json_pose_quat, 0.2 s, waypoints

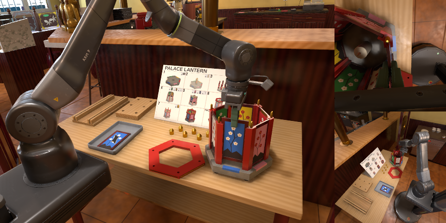R 463 -427 219, 0 0 -100, -99 -12 0, 4. Base. Camera -222 -630 610, 74 51 -44, 54 -84 -7
{"arm": {"position": [0.463, -0.427, 0.219], "rotation": [0.001, -0.749, 0.663, 0.001], "gripper": 0.004}, "base": [0.000, 0.000, 0.000]}

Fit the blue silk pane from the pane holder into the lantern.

{"arm": {"position": [0.463, -0.427, 0.195], "rotation": [0.001, -0.749, 0.663, 0.000], "gripper": 0.030}}
